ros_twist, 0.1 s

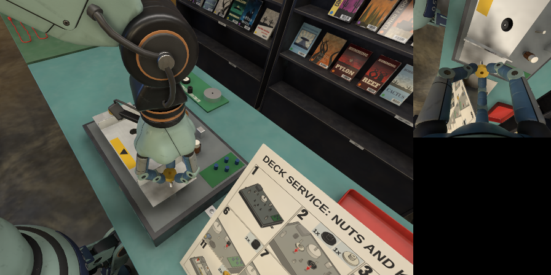R 259 -92 940, 0 0 -100, 99 -16 0, 20, tips 0 -18 146, 15 9 147, -15 9 146. Base. Camera 138 -286 1295, 49 45 -75, 72 -69 6

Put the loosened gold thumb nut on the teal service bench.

twist: {linear: {x: -0.001, y: 0.115, z: 0.061}, angular: {x: 0.00, y: -0.01, z: 0.14}}
gripper: {position: 0.004}
thumb: {thumb_x: 0.000, thumb_y: 0.000, thumb_z: 0.000}
index: {index_x: 0.000, index_y: 0.000, index_z: 0.000}
middle: {middle_x: 0.000, middle_y: 0.000, middle_z: 0.000}
cmd_vel: {linear: {x: 0.000, y: 0.000}, angular: {z: 0.00}}
